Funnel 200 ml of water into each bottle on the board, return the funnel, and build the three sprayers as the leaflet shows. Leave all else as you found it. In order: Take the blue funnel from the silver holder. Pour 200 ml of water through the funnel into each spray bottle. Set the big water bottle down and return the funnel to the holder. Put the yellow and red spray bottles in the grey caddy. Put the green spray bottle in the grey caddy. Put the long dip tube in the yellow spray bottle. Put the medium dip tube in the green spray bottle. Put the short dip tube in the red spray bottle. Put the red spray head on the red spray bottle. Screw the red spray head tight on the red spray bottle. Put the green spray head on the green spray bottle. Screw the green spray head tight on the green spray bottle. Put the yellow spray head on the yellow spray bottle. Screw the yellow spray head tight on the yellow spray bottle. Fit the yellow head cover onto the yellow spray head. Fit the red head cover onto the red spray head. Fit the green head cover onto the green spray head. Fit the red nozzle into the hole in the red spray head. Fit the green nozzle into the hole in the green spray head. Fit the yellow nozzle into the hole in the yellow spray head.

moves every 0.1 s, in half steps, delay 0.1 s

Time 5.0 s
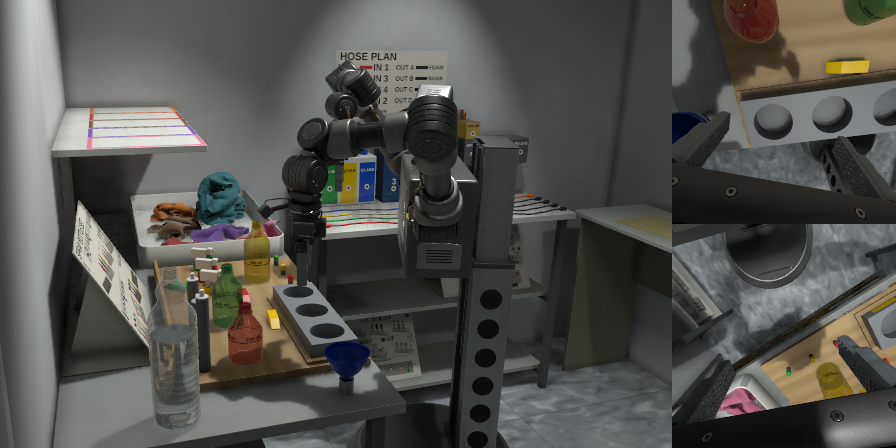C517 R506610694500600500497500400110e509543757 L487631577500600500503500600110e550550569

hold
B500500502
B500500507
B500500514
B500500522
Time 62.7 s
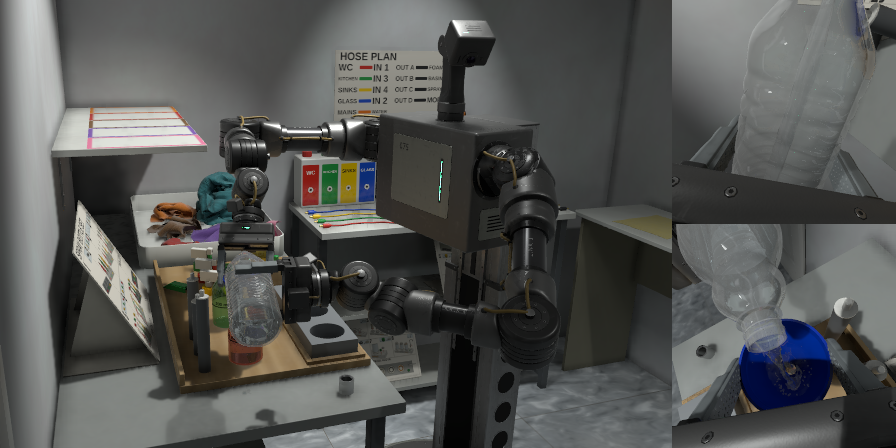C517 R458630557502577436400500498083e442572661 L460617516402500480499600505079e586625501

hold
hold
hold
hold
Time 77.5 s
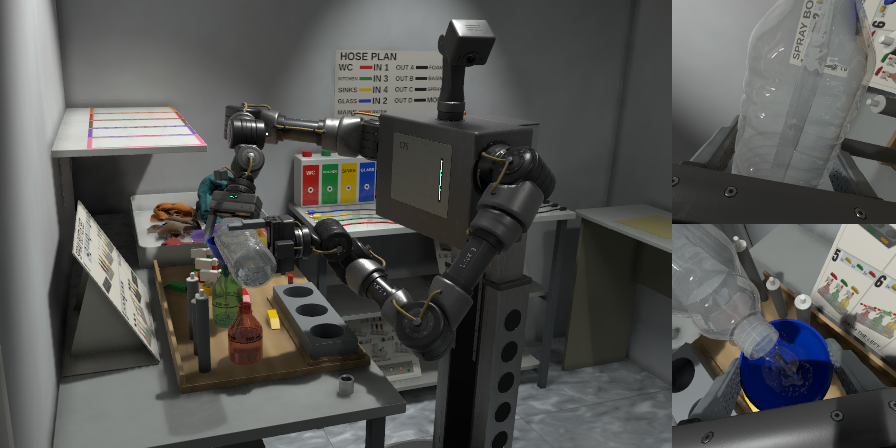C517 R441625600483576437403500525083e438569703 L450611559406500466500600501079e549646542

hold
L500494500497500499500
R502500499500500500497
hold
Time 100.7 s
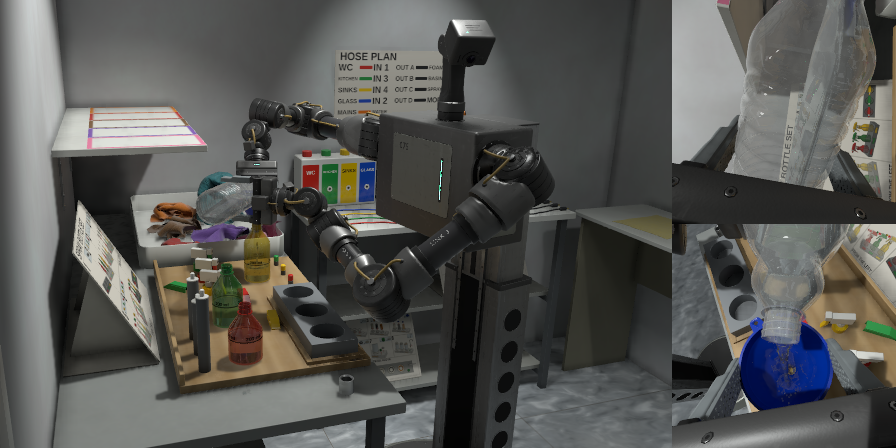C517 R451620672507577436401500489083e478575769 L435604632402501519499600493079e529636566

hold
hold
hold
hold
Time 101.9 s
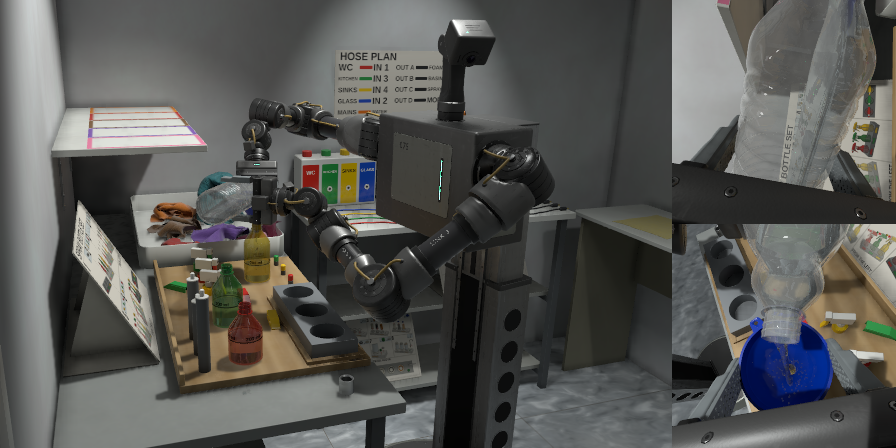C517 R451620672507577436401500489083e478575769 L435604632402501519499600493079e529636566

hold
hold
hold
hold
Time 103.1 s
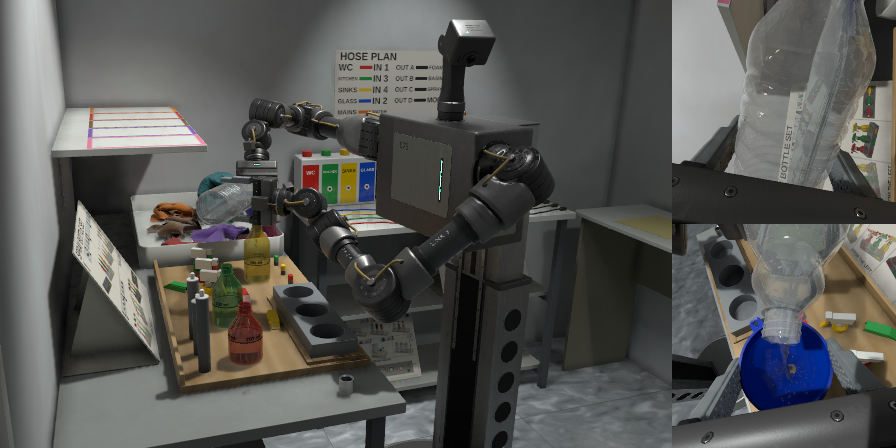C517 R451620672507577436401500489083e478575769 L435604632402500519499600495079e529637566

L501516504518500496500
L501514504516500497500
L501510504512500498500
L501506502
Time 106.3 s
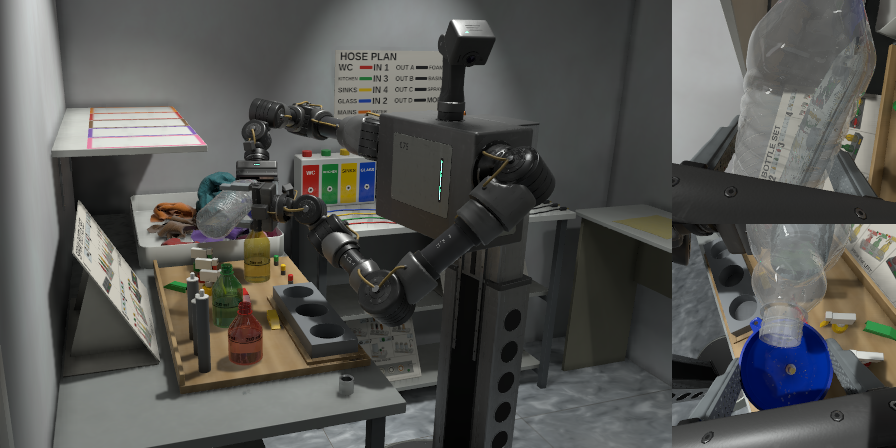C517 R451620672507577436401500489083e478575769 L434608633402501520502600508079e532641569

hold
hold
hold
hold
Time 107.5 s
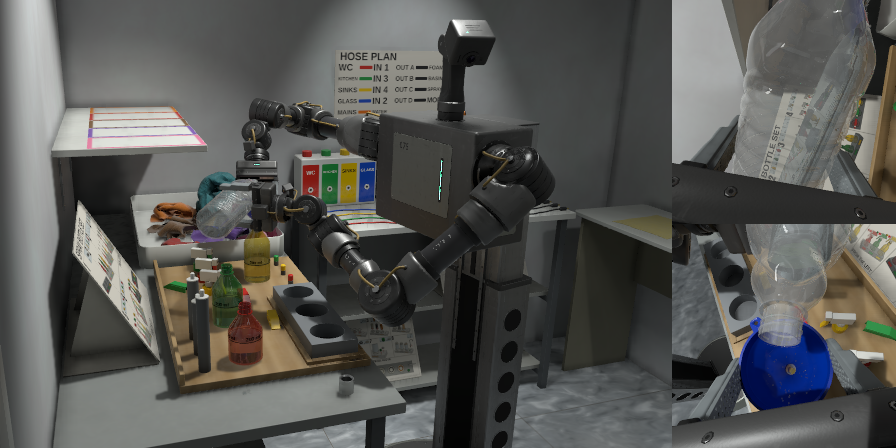C517 R451620672507577436401500489083e478575769 L434608632402500520502600510079e532641569

L502482482512498498500e499498492
L505476477518498496500e502500493
L505470471521498495500
L503466467524496496500
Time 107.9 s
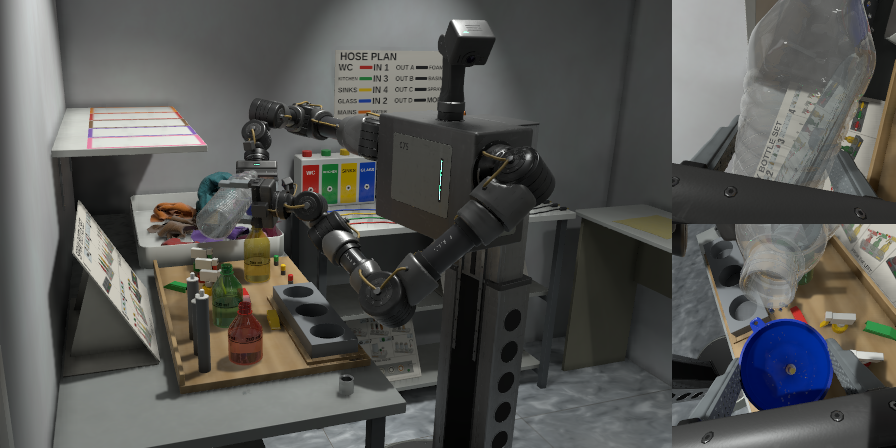C517 R451620672507577436401500489083e478575769 L435603628402501519505597522079e532641568

L504466463527496497500
L506468458527496497500
L509470452527496497500
L512472449527496497500
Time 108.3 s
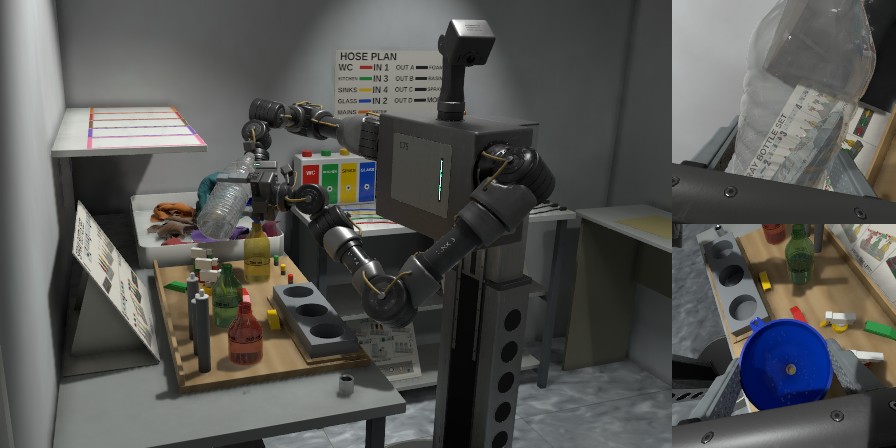C517 R451620672507577436401500489083e478575769 L436597619401500516507591541079e534642567

L513476447528494496500
L515476446527494497500
L516474448527494497500
L517476445527494497500
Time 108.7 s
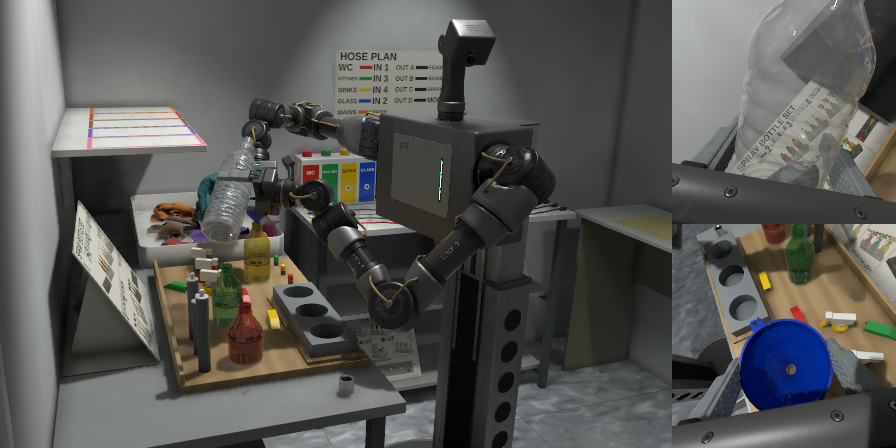C517 R451620672507577436401500489083e478575769 L439592609401500512507581559079e537645565

L515478442527496497500
L514480438527496499500
L515482435527494499500
L516486431527492499500
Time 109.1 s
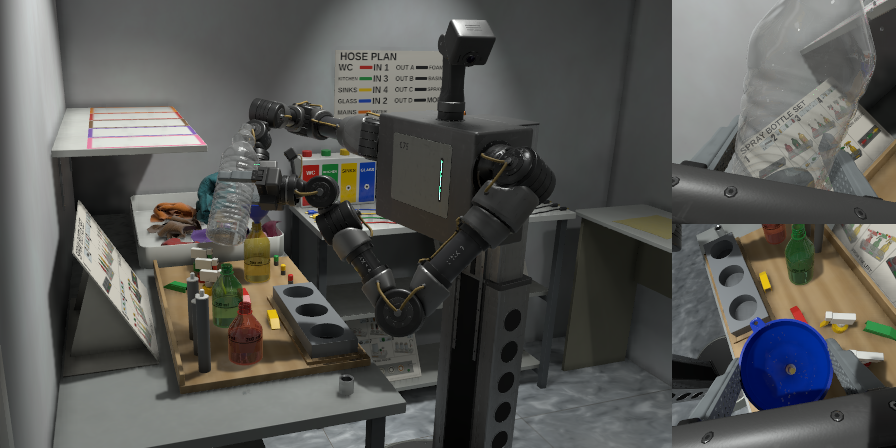C517 R451620672507577436401500489083e478575769 L442589598400500509507569572079e539646564

L515488427527492499500
L513494421527492499500
L513496417525492500500
L514498412526492501500e521506459
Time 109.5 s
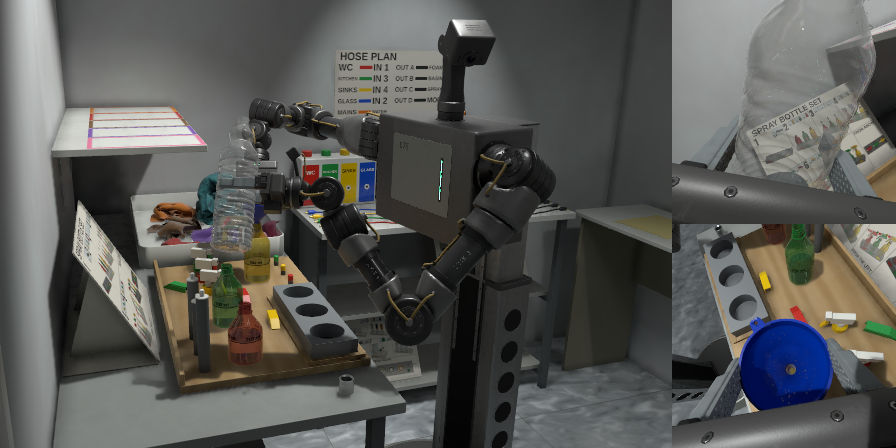C517 R451620672507577436401500489083e478575769 L444588583400500503503553585079e542648561

L515496410528492501500e522502454
L517496411528492501500e520500455
L517496411525492500500
L514500412525492500500
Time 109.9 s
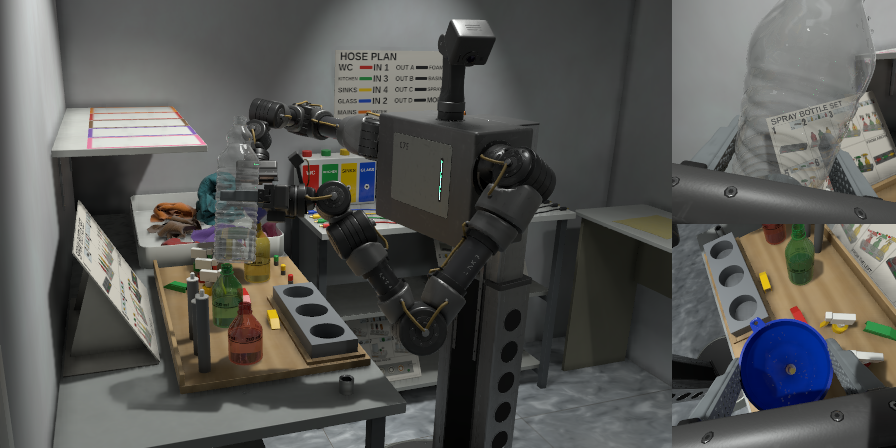C517 R451620672507577436401500489083e478575769 L448587565400499498498535594079e547649553

L507500413523492500500
L502508415522492501500
L496514417520494502500
L492522416517494500500
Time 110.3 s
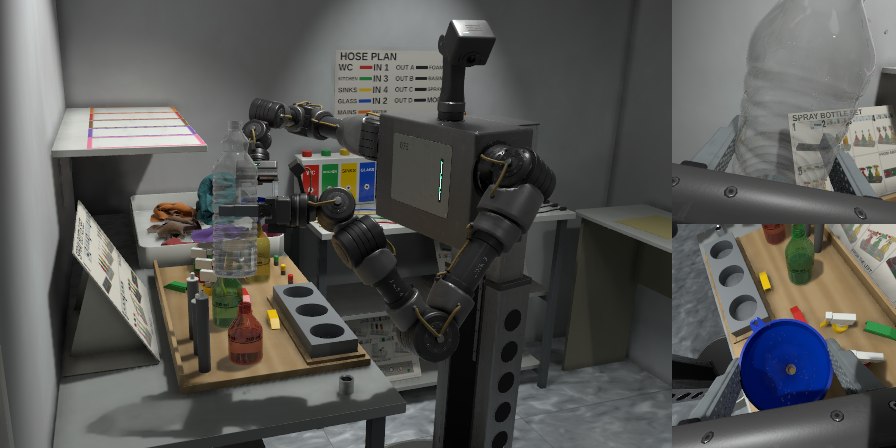C517 R451620672507577436401500489083e478575769 L449588548400500492492519598079e550648544

L488526417513494500500
L483528417511492500500
L480530418511492502500
L478530421511494502500
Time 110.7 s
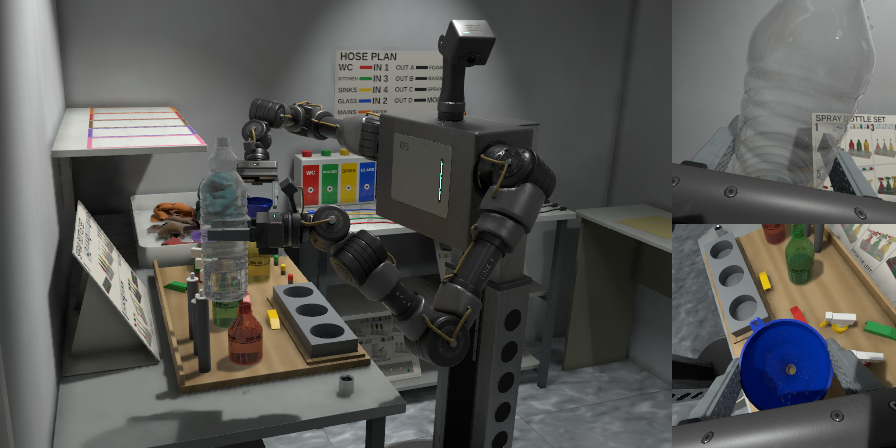C517 R451620672507577436401500489083e478575769 L446594531401500488488509599079e554648539

L478534427511494500500
L476538438508494499500
L473546448506494500500
L470554462504496501500
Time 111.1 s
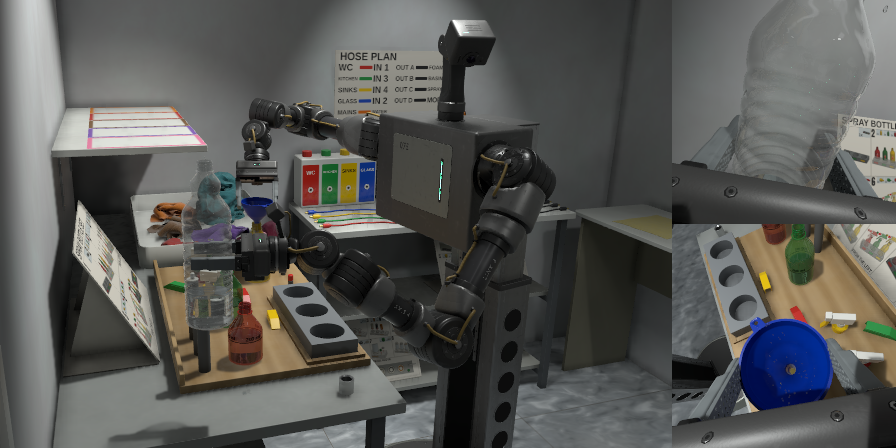C517 R451620671507577436401500489083e478575769 L441602516401500484484502599079e555647537

L465562472504496501500
L462568482502496499500
L464568487
L468566492500498500500
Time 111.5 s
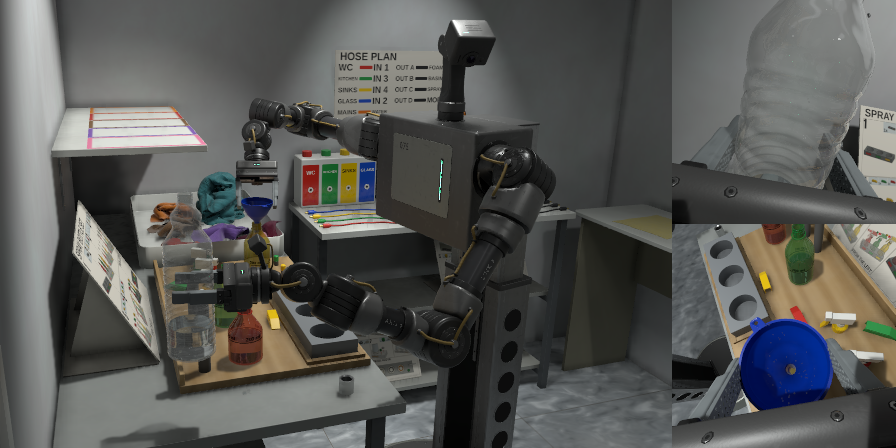C517 R451620672507577436401500489083e478575769 L432617510402500482482500598079e554648540

L471564495500498500500
L478560497
L485556499499498498500
L492550501
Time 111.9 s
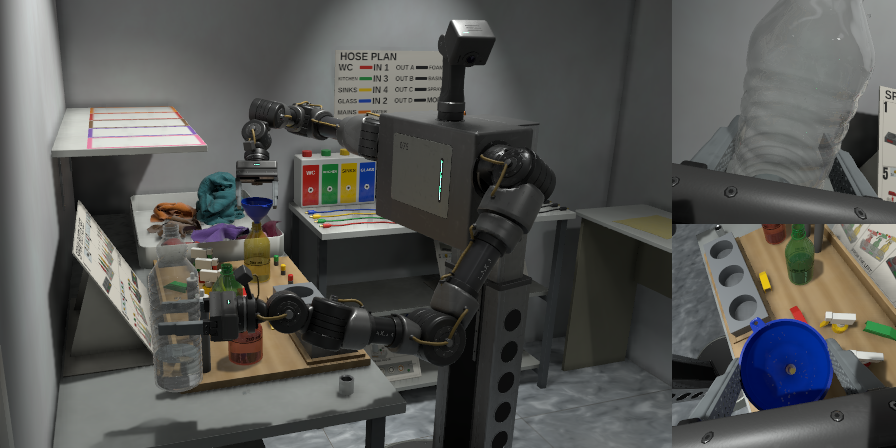C517 R451620672507577436401500489083e478575769 L428628509402500481481500598079e553648542

L496546501
L500544500
L500542500
L500534500
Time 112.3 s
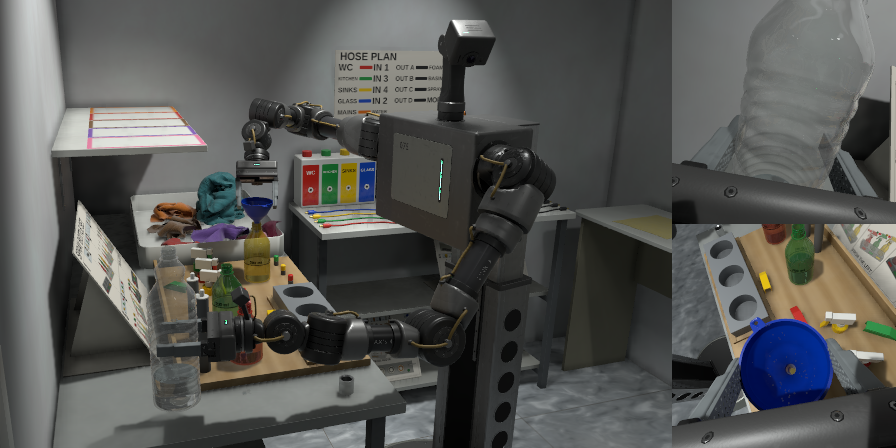C517 R451620672507577436401500489083e478575769 L427639509402500480480501598079e553650544

L501526502
L503516501
L502508499
L502502499
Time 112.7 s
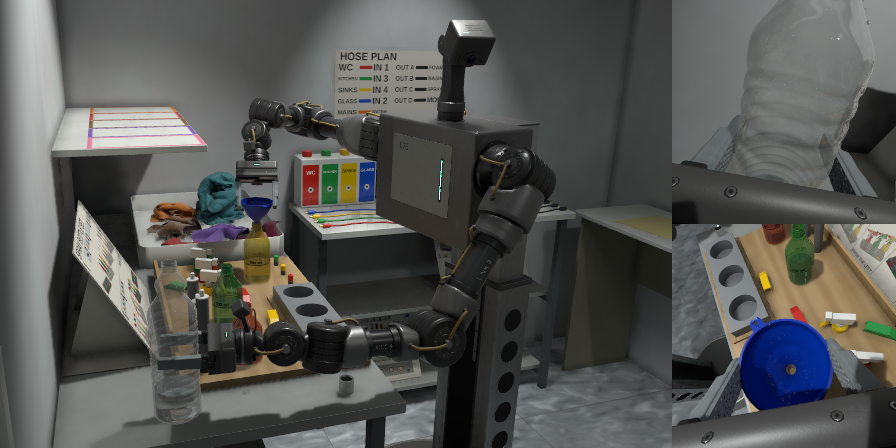C517 R451620672507577436401500489083e478575769 L427643509402500480480501598079e554650545

hold
hold
L502498499
L502500499
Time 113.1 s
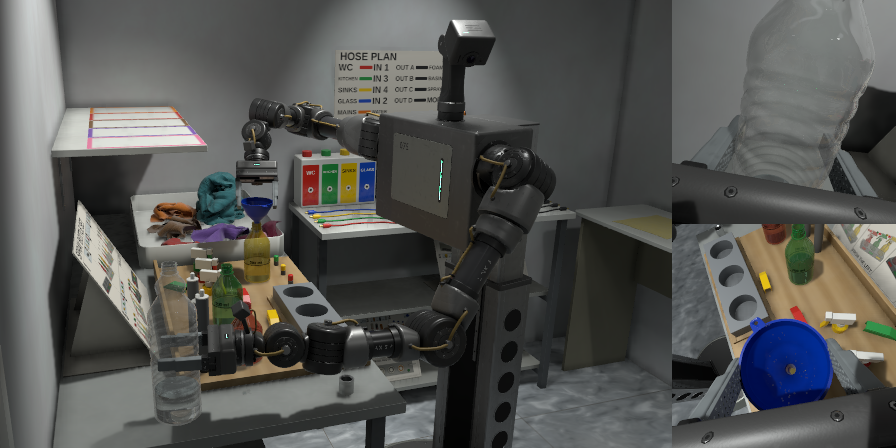C517 R451620672507577436401500489083e478575769 L427643509402500480480501598079e554651545

L502502499
L501504502
L501504502
L500504500
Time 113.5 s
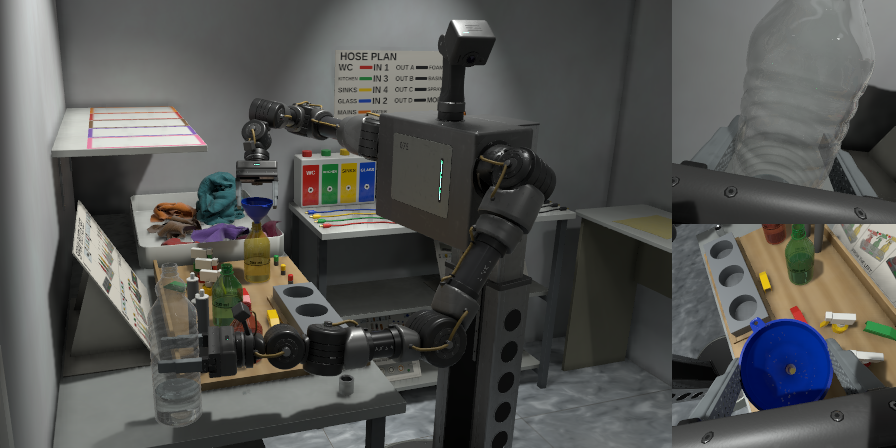C517 R451620672507577436401500489083e478575769 L427644509402500480480501598079e554651545

L502504499
L502504499
L502504499
L500502500
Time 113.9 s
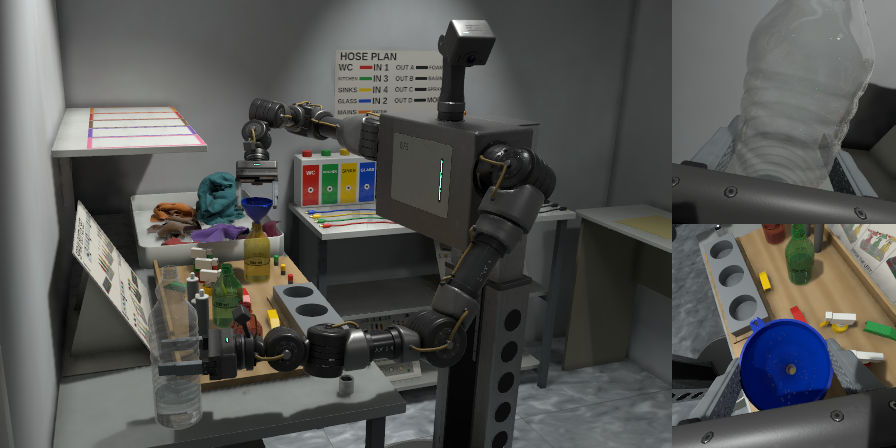C517 R451620672507577436401500489083e478575769 L427645509402500480480501598079e554651545

L500504500
L500504500502500499500
L500498500500500500500
hold
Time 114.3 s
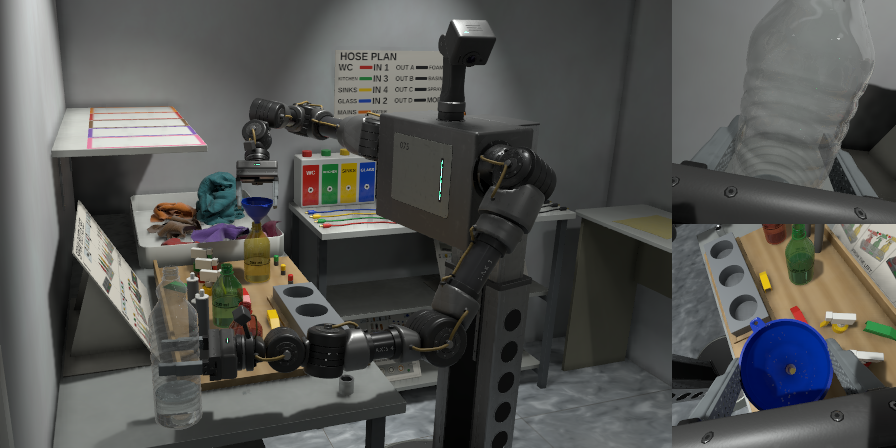C517 R451620672507577436401500489083e478575769 L427645509402500480480500598079e554651545

hold
hold
hold
hold
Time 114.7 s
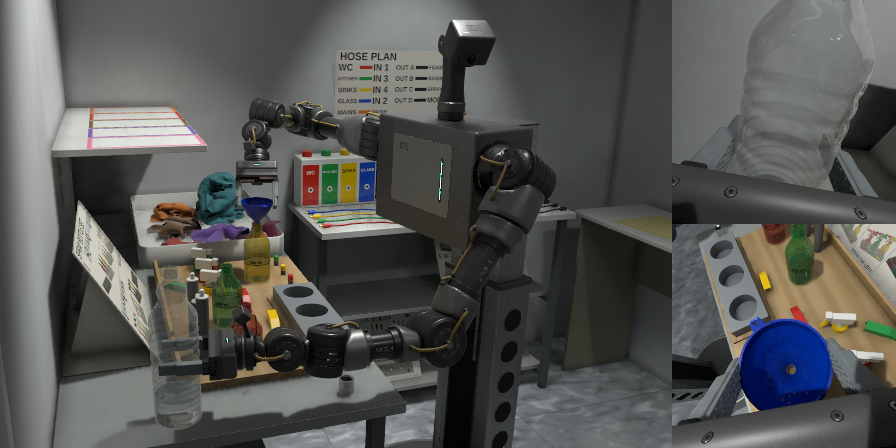C517 R451620672507577436401500489083e478575769 L427645509402500480480501598079e554651545

L500496500
hold
hold
hold
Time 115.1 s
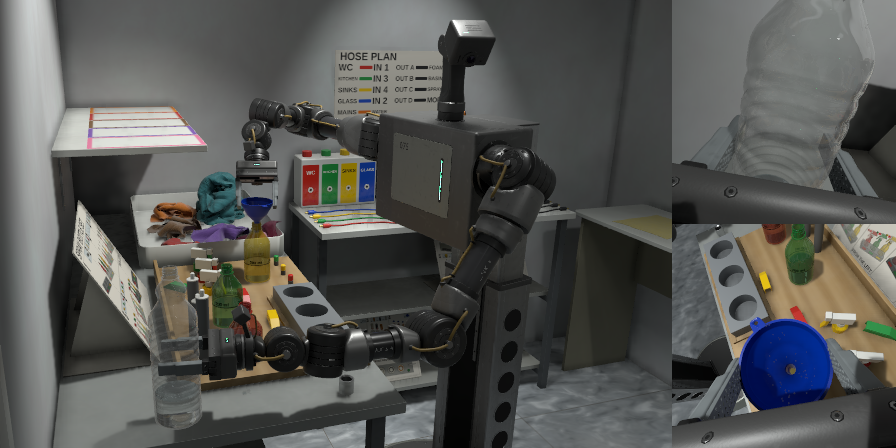C517 R451620672507577436401500489083e478575769 L427645509402500480480501598079e554651545

L502500499500500500532
hold
hold
hold
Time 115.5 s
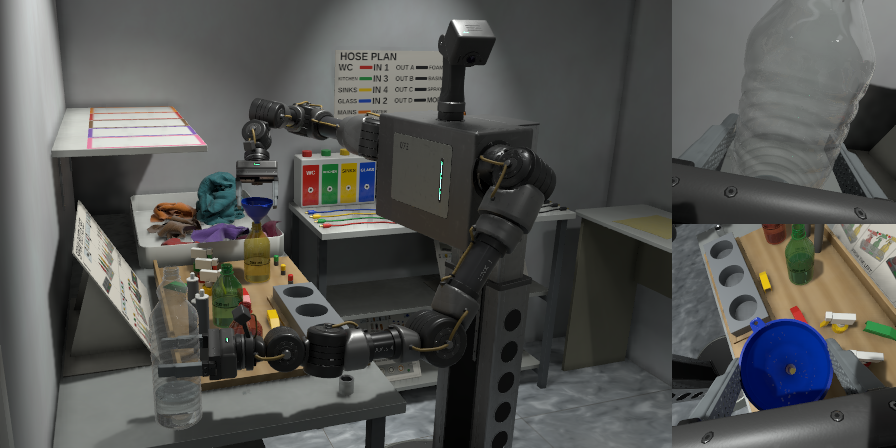C517 R451620672507577436401500489083e478575769 L427645509402500480480501598099e554651545

hold
hold
hold
hold
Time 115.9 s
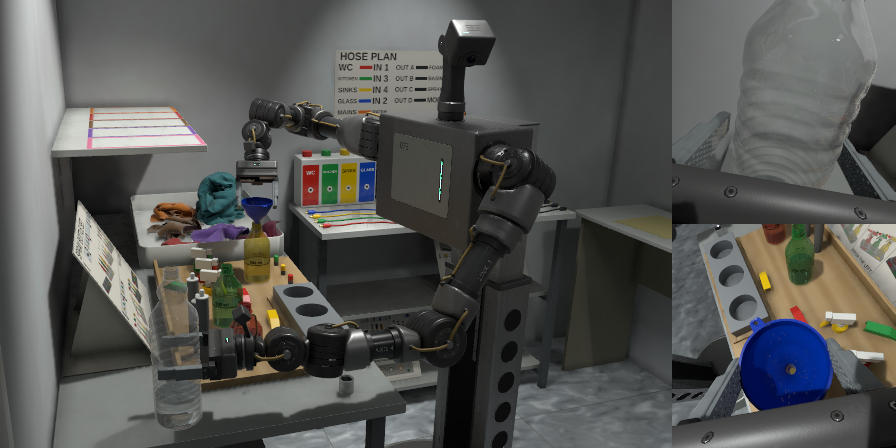C517 R451620672507577436401500489083e478575769 L427645509402500480480501598110e554651545

hold
hold
L500502500
L499502498503500501500
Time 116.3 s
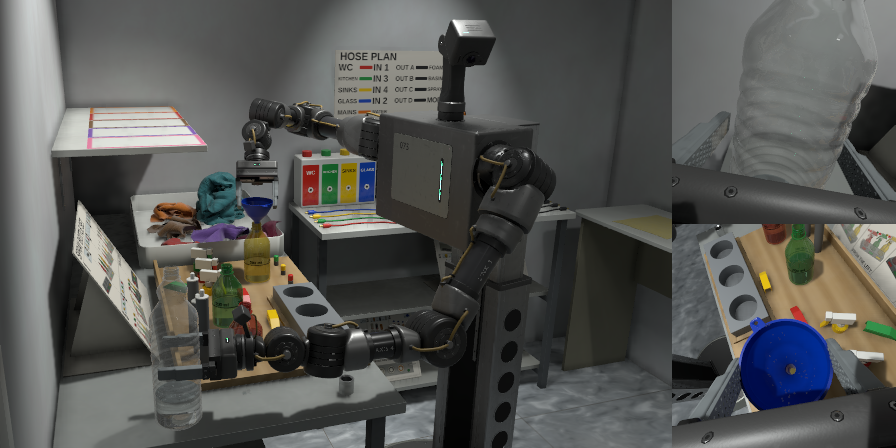C517 R451620672507577436401500489083e478575769 L427645509402500480480501598110e554651545

hold
hold
hold
R500496500 L503500501
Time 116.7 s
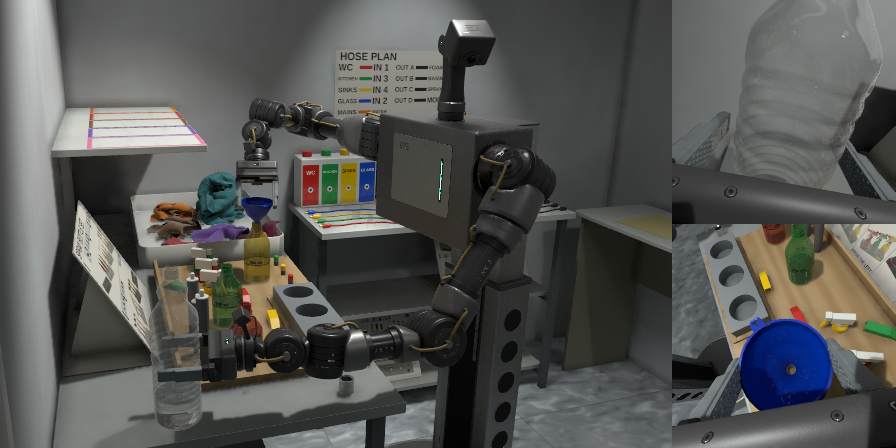C517 R451620672507577436401500489083e478575769 L427646508402500480480499598110e554651545

R500494500 L507500502
R500490500 L514498504
R502486499 L522496503
R502480499 L530494506
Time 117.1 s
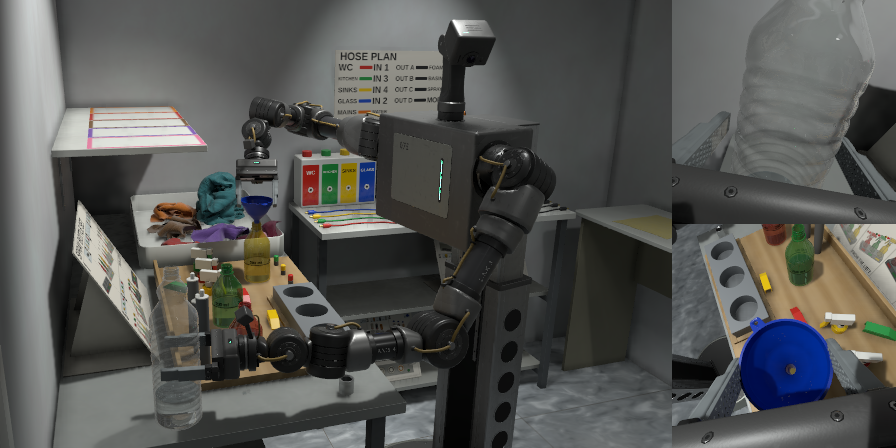C517 R451619672507577436401500489083e478575769 L429645509402500480480499598110e555652545

R502476499 L536494506
R502472499 L541492509
R502470499 L545492507
R502470493 L548492509
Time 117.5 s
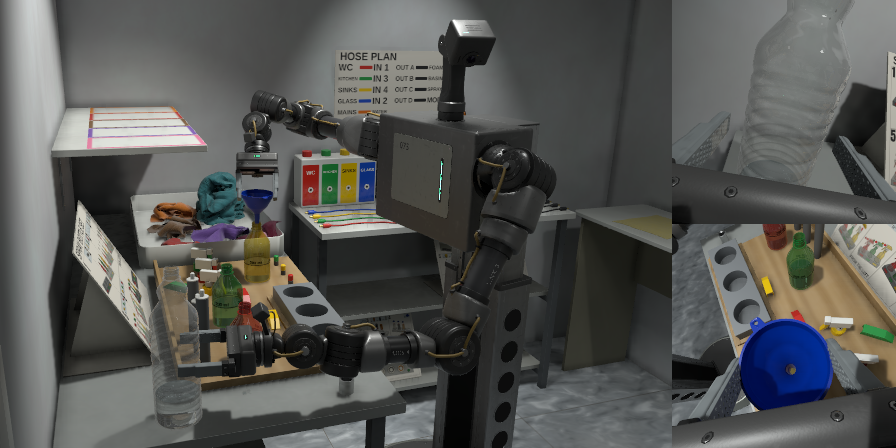C517 R451614672507577436401500489083e477574769 L436644510402500480480499598110e562655546

R502474487 L549492508
R501480474 L551488505499502498500
R503486461 L550484504499506496500
R507490447 L551478499501508496500
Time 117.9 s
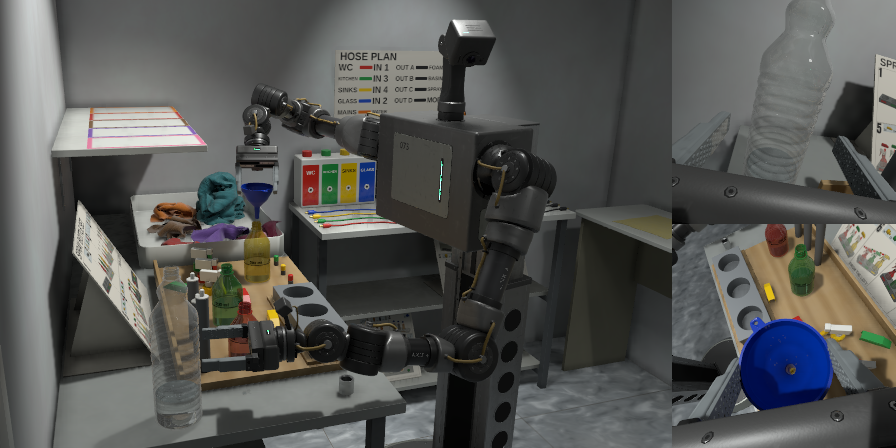C517 R451609668507577436401500489083e474573767 L447642512402501481481500598110e571659546

R509494435 L549476495500510494500
R508496427500502500500 L552470490499514492500
R508500421 L553464488499516492500
R511502416 L554462485501518491500
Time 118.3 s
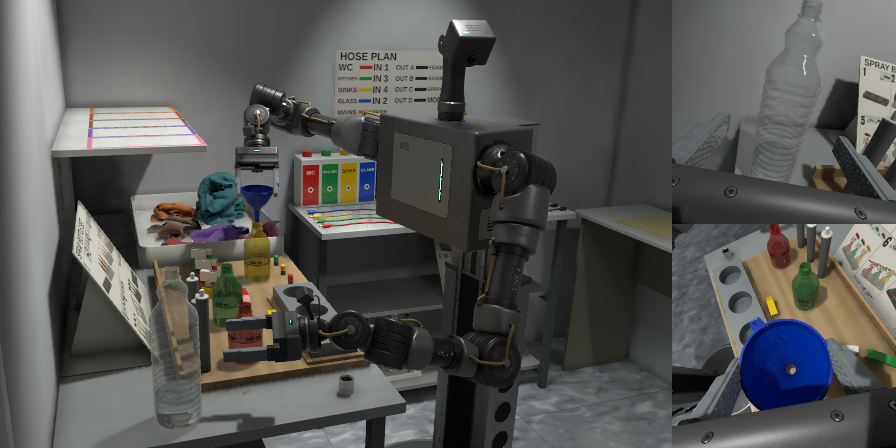C517 R453608655507577436401500490083e465570759 L457637511401506489489501599110e580659539

R512504415498502501500e446482430 L554462485501518491500
R515506416e450482431 L552464486500518489500
R518508417500504500500 L553464483500518489500
R523510422500504500500 L553468483500520489500
